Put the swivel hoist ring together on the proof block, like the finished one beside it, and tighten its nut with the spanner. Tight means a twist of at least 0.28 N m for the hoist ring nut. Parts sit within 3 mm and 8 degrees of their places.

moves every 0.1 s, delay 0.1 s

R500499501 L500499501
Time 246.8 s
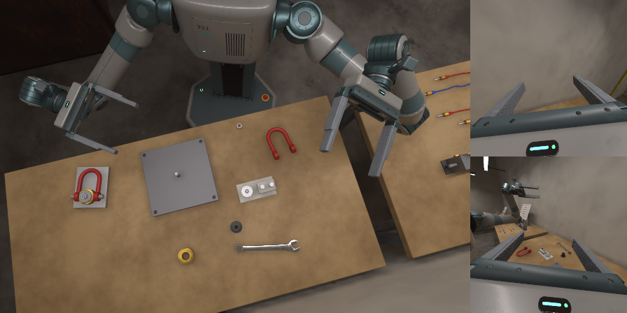C578 R424695310592507462462513409128e361768368 L559654277464507407414460531128e630718328

R500497501 L500497502
R500493501e501493499 L500492502e499494499
R500486502e501486500 L500485502e499487500
R500478502e501479500 L500477502e499480500
R500471502e499473498 L500471502e499473499
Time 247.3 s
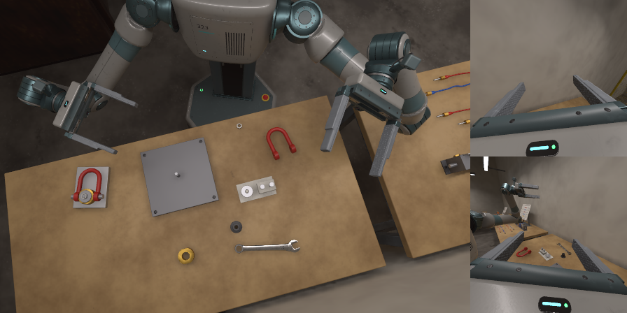C578 R424692310592507462462513409128e361764368 L559651277464507407414460531128e630714328

R500468501e498470497 L500468502e499470498
R500469501e499471497 L499469501e499471498
R500471501e500473499 L499472501e499474499
R500471501e500472499 L500471501e499474499
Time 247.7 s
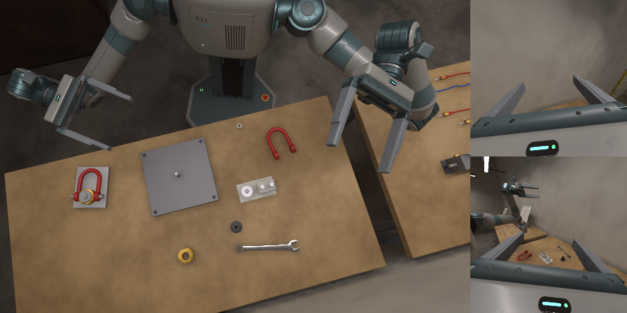C578 R424682310592507462462513409128e360754367 L559641277464507407414460531128e630704328

R500471502e500473499 L500471502e499474499
R500473502e501474500 L500473502e499475499
R500473502e501474500 L500473501e499475499
R500472501e501474499 L500472501e499475499
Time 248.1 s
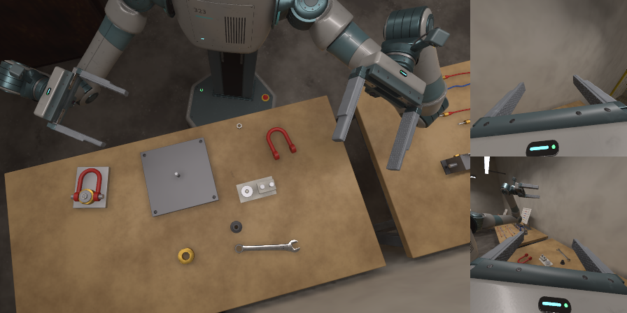C578 R424672310592507462462513409128e360745367 L559631277464507407414460531128e630695328

R500472501e501473499 L500471501e499474499
R500473501e501474499 L500472502e499474500
R500474501e501475500 L500473502e499475500
R499476501e502476501 L500476502e500478501
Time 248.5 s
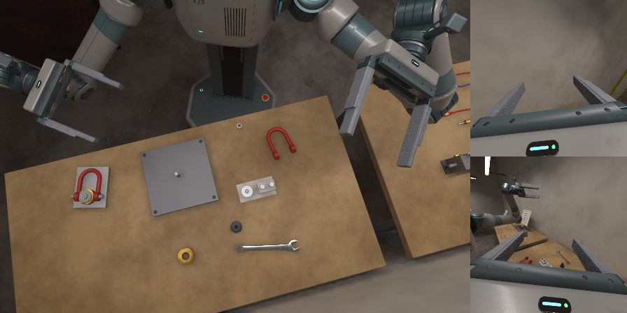C578 R425663310592507462462513409128e360736367 L559622277464507407414460531128e630685328

R499480502e503480503 L500480502e500483502
R500487502e503487502
hold
R500498501
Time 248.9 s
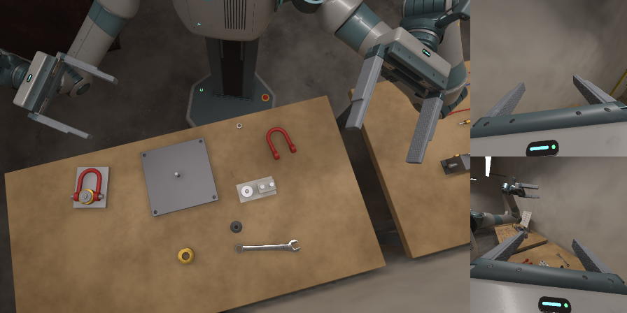C578 R424658310592507462462513409128e361731368 L559617277464507407414460531128e631681329

L500498501
hold
hold
R505505497500500501500
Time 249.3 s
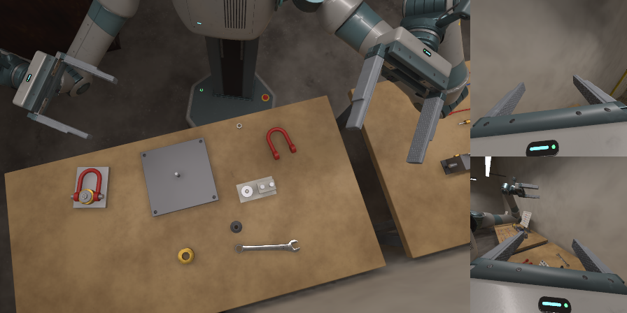C578 R424658310592507462462513409128e361731368 L559617277464507407414460531128e631681328

R512514491501501503460
R522527482502502506460
R530537474503503508460
R536544469504503510460
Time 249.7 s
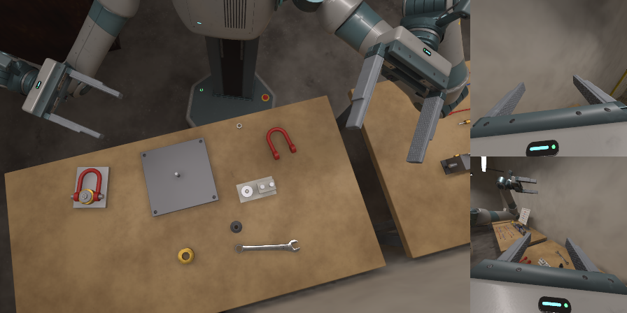C578 R430666304591513461459513410082e363733367 L559617277464507407414460531128e631681328

R539547467504503511463
R539549467504503511500e522509485
R539549466504503511500e524510484
R539550466504504511500e526510483
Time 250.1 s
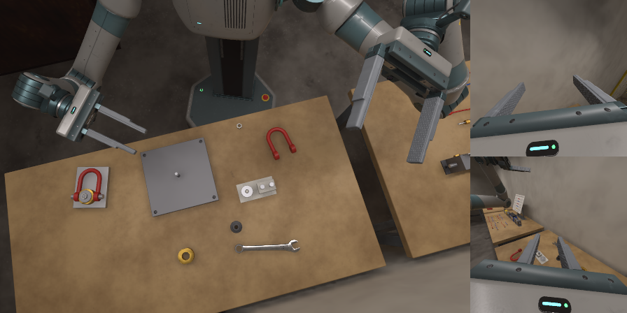C578 R444682293588526459455512411045e370736363 L559617277464507407414460531128e631681328

R539549466504504511500e526508483
R539550466504504511500e527507482
R538549466504504511500e528506481
R538550466504504511500e529505481
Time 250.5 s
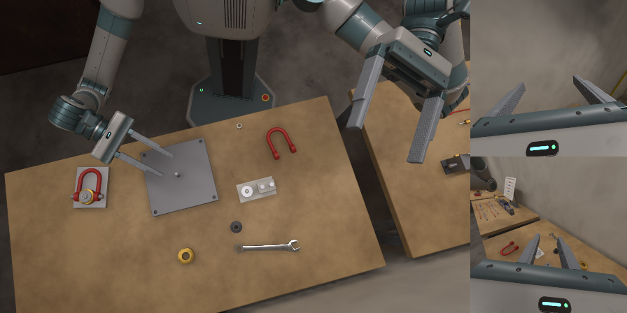C578 R457699281582538458451510414045e379739357 L559617277464507407414460531128e631681328

R538549466504504511500e531504480
R538549466504504512500e532503480
R538549466504503511500e534502479
R538549466504503511500e535501479
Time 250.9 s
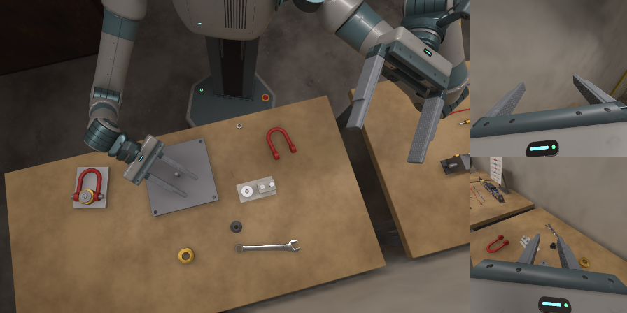C578 R472718267574552457446508416045e390741351 L559617277464507407414460531128e631681329

R538549466504504511500e536500479
R538549466504504511500e538499479
R538549467504504511500
R537548466504504511500
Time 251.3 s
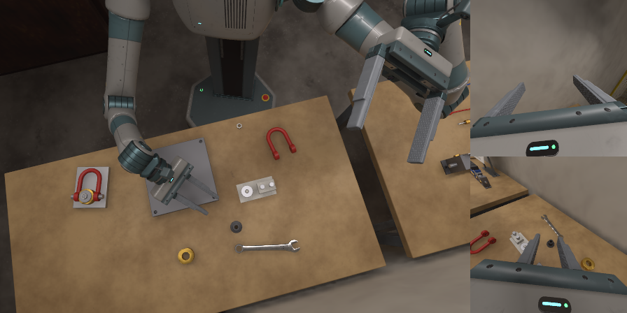C578 R484733257566562458443505418045e402740344 L559617277464507407414460530128e631680328

R537548467504504511500
R535550468503504511500
R533552470503503510500
R524554477502503508500e534499492 L498498502
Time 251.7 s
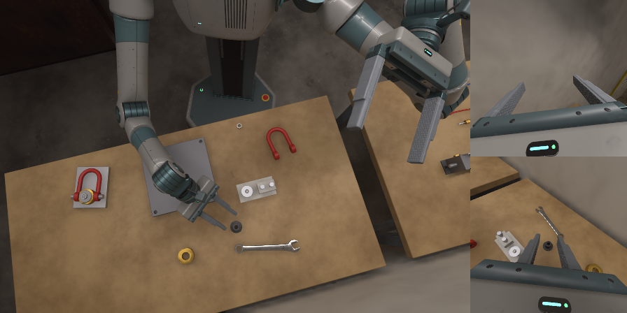C578 R498753245555572459439501421045e415738338 L559617277464507407414460530128e630680328

R516552485501502505500e526504500
R507544493e516508505
R502533498e509508506
R499518500
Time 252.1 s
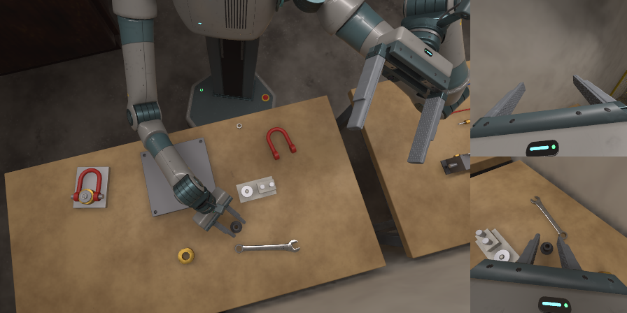C578 R501766242553574459438500421045e421740339 L559617277464507407414460531128e630680328

R499508501
hold
hold
R499499501
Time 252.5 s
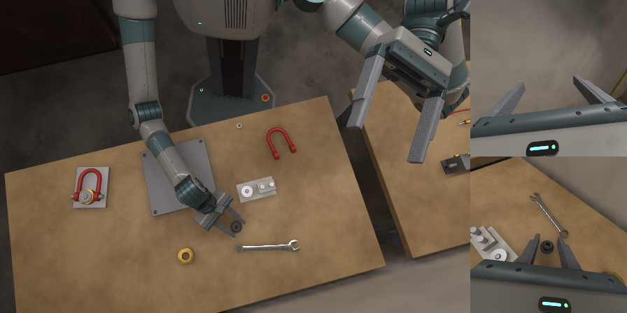C578 R501768242553574458438500421045e422741339 L559617277464507407414460531128e630680328

hold
hold
hold
R498498502
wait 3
R499498501
hold
hold
R499505501
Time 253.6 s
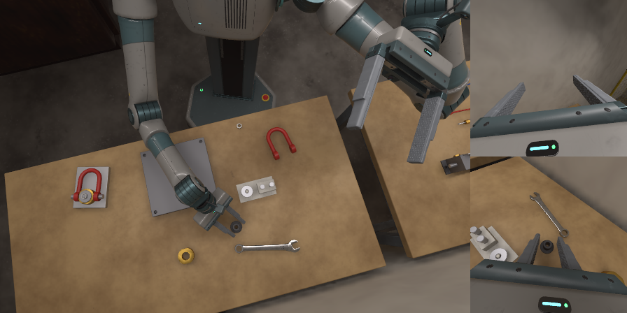C578 R501768242553574458438500421045e421741339 L559617277464507407414460531128e630680328

R500511501
R500517501
R500519501500500500500
R499518501
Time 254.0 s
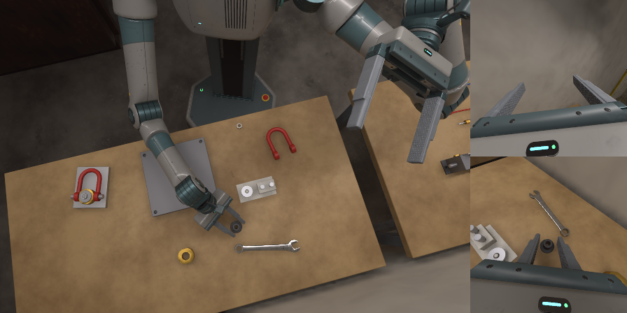C578 R501772242553574458438500421045e422742341 L559617277464507407414460531128e630680328

R499514501
R499508501
hold
hold
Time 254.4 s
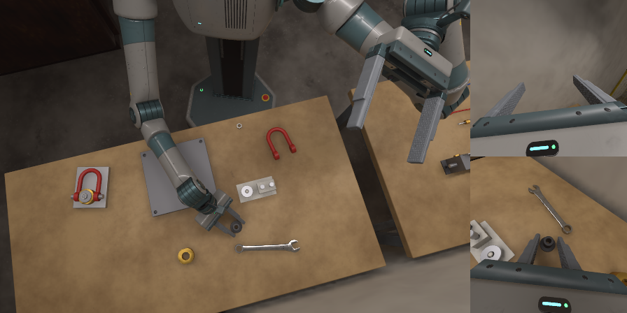C578 R501777242553574459438500421045e422743341 L559617277464507407414460531128e630680328

R499499501500500500460
R499499501500500500460
R499498501500500500466
hold
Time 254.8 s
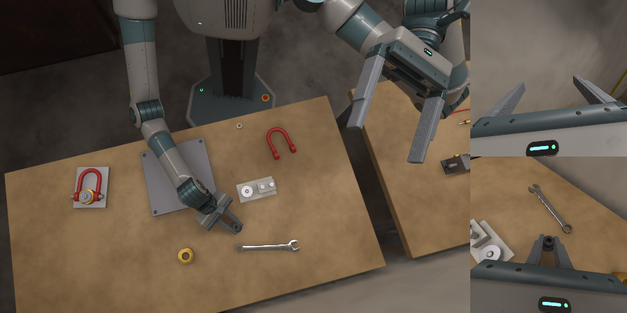C578 R501777242552574459438500421025e422743341 L559617277464507407414460531128e630680328

hold
hold
hold
R500498502
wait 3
R500490501
R499480501
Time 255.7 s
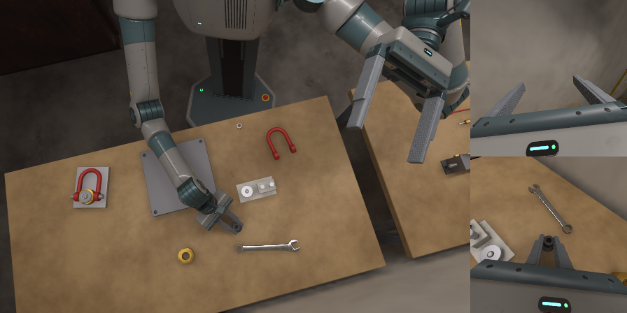C578 R501777242552574459438500421025e422743341 L559617277464507407414460531128e630680328

R499463501
R497451504500499500500e497487487
R489446512500496500500
R479450523500493500500
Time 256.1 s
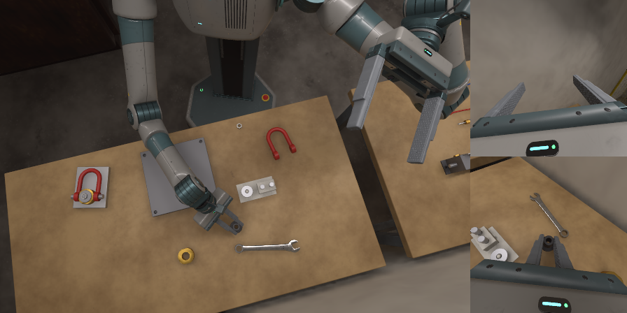C578 R500763243553575459439500421025e420739338 L559617277464507407414460531128e630680328

R467465534500489500500
R458480543500486500500
R454492548501484499500
R452498550501484499500e452506526
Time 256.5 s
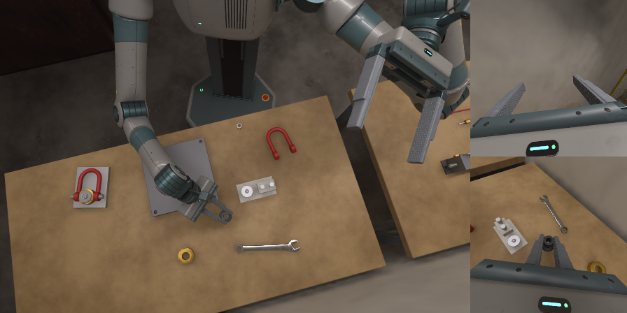C578 R488754255557575466450499413025e405739342 L559617277464507407414460531128e630680328

R453501551501484499500
R453502551500483500500
R452503551500483500500
R452503550501483500500
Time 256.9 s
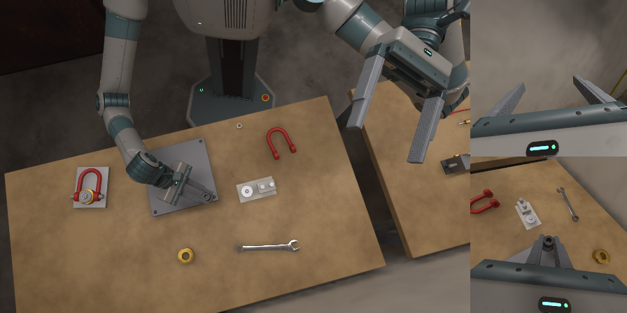C578 R472755271563575477467499406025e389741352 L559617277464507407414460531128e631680328

R455503547501485500500e460497529
R460503543501486500500e467497526
R469502533500489500500
R478501524501492500500
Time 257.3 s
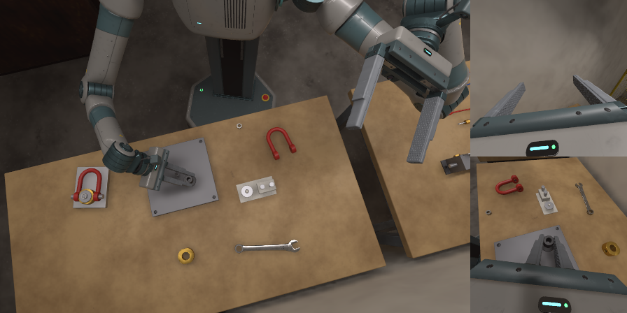C578 R458756286565575488483499402025e376740361 L559617277464507407414460531128e631680328

R487500514
hold
R497500504500499500500
R499500502
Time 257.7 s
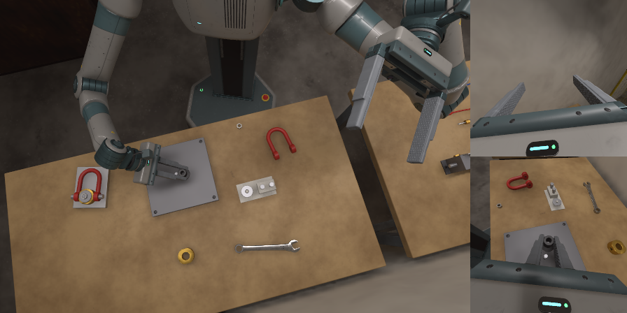C578 R455756289566575491487500401025e373739363 L559617277464507407414460531128e630680328

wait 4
R500500501
hold
hold
hold
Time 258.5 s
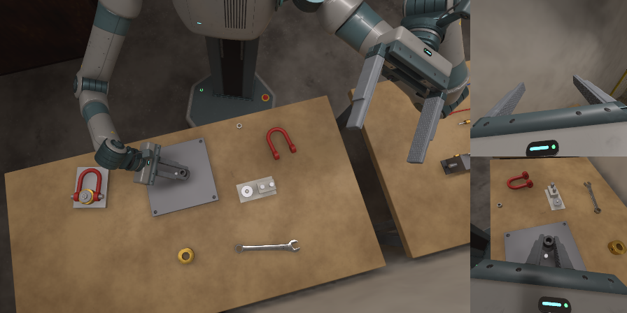C578 R455756289566575491487500401025e373739364 L559617277464507407414460531128e630680328

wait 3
R492500502
R484502503
R478503504500500499500
R478504505
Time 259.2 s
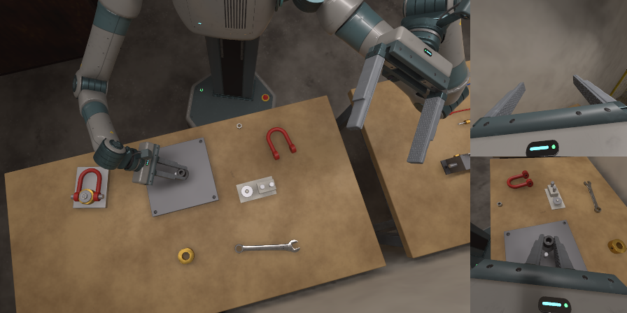C578 R452757289566575491487500401025e371739366 L559617277464507407414460531128e630680328

R484504504
R492504502
R497504501
R499504501
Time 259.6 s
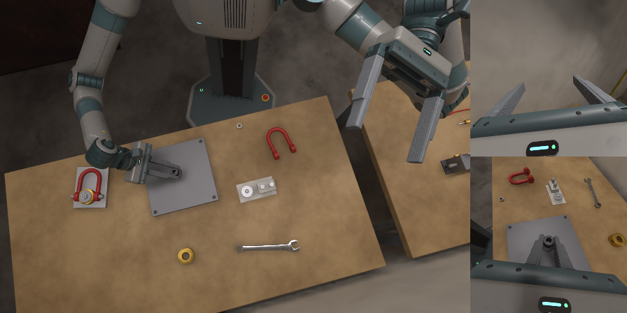C578 R447759290566574491487500401025e369739368 L559617277464507407414460531128e630680328

R500505501
R500506501
R500512501
R499518502
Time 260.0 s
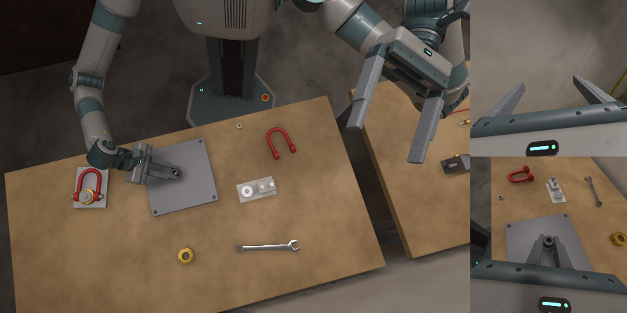C578 R448762290566574491487500401025e369739369 L559617277464507407414460531128e630680328

R499523502
R499524501
R500521501
R500516501
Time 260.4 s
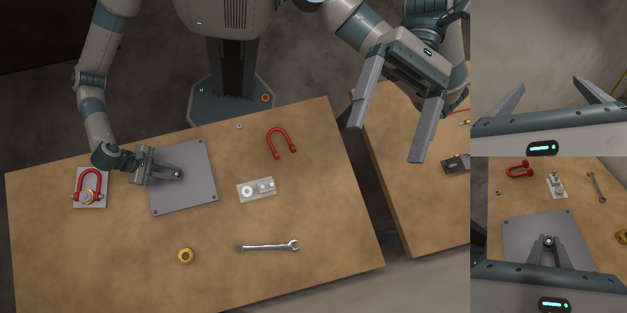C578 R447770290566574491487500401025e370742371 L559617277464507407414460531128e630680328

R500509501
hold
hold
hold
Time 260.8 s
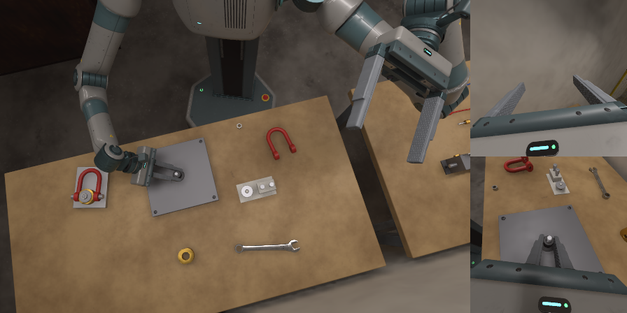C578 R448772290566574491487500401025e371742372 L559617277464507407414460531128e630680328

R499500502500500500517
hold
hold
R500499501
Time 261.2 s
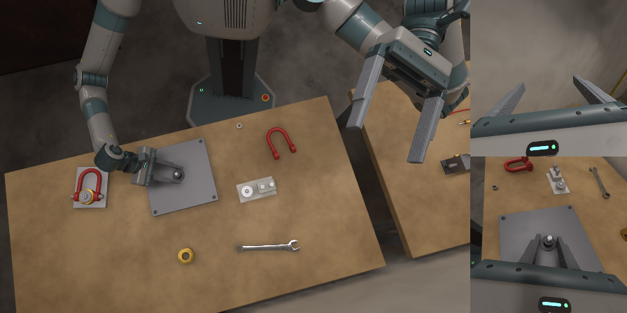C578 R447772290566574491487500401042e371742372 L559617277464507407414460531128e630680328

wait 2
R500490501e502500497
R500480500
R500464495499503500500
R501454488499506500500
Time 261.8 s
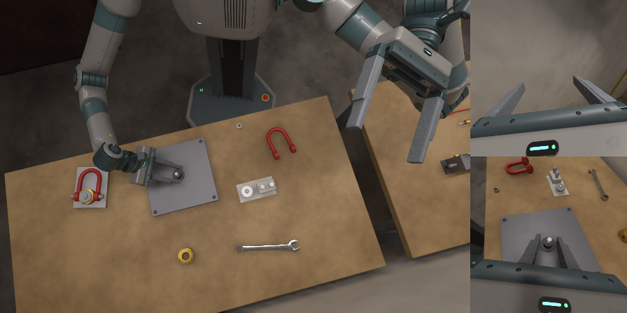C578 R448767289566574491486500401042e371741371 L559617277464507407414460531128e630680328

R502457475500512500500
R504468463500517500534
R505482454500521499500e518500477
R505491451499523499500e522504480
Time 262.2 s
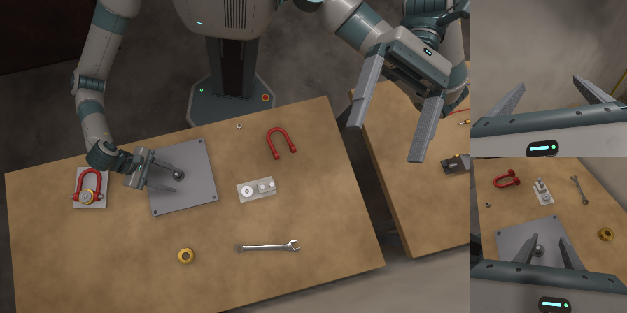C578 R449755278563574480469500405076e373738363 L559617277464507407414460531128e630680328

R505497450499524500500e524505481
R504499450499524500500e525504481
R505499450499524500500e527503480
R504499450499524500500e529503479
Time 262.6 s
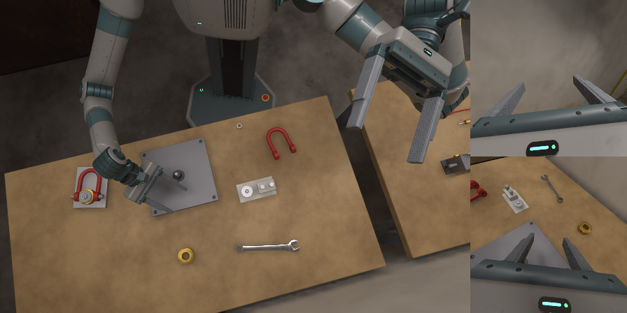C578 R451755261556574463445500417076e381740357 L559617277464507407414460531128e630680328

R504499450499524500500e531502478
R504499450499524500500e533501477
R504499450499524500500e535499476
R504499451499524500500e537497475
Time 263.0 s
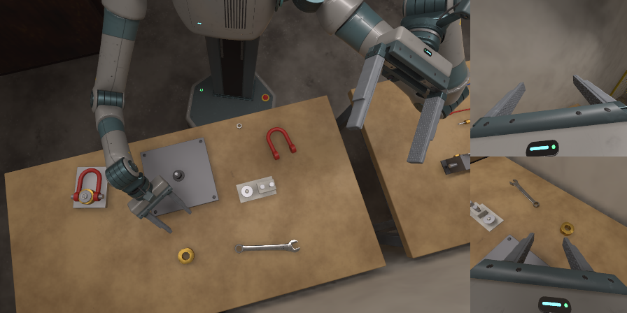C578 R453755244544574449424500435076e391740349 L559617277464507407414460531128e630680328

R504499451499524500500e539495474
R504500451499524500500e541493474
R504506451499524501500
R503513453499523501500e536488475
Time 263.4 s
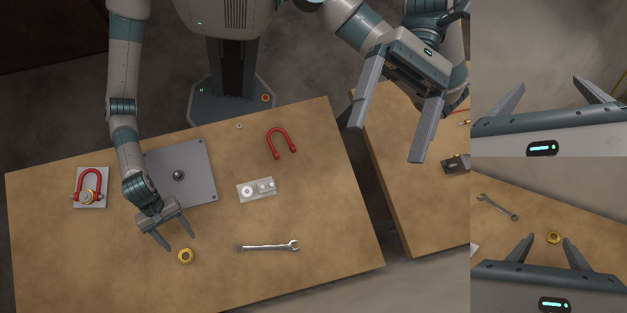C578 R455756225527574438408501461076e404738341 L559617277464507407414460531128e630680328

R502526464499518501500e520489482
R500535477499512500500e505491490
R499536490499506500500e499497497
R498529497
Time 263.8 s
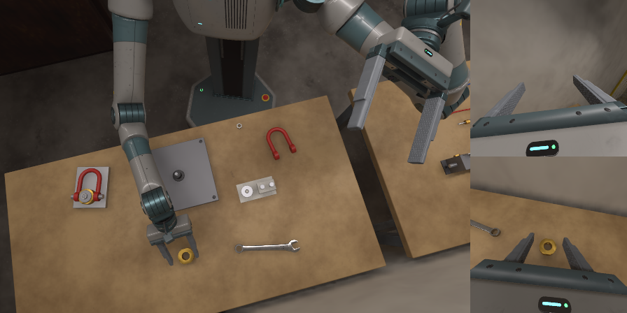C578 R455765216518574435404500474076e409735336 L559617276464507407414460531128e630680328

R498518500
hold
R499502501
hold
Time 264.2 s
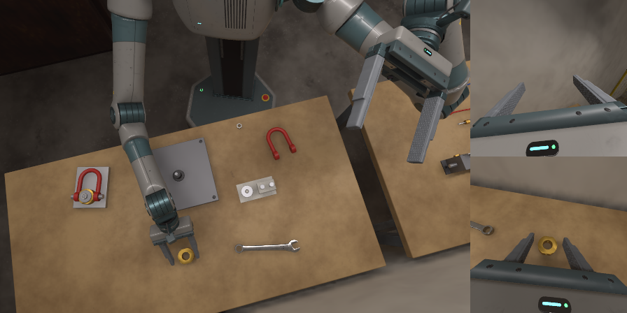C578 R455770216518573434403500474076e409736337 L559617277464507407414460531128e630680328

hold
hold
hold
hold
R499498502
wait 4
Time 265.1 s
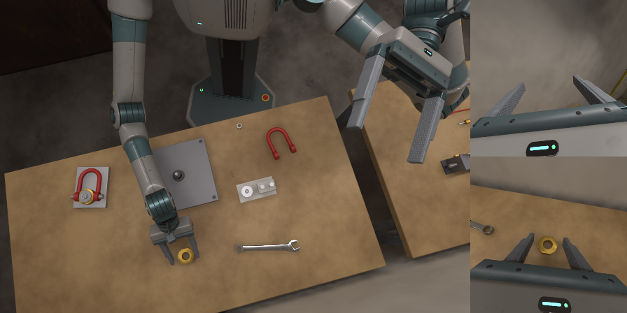C578 R455770216518573434403500474076e408736337 L559617277464507407414460531128e630680328

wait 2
R499505500
R499511500
R500516500
R500518501
R500517501
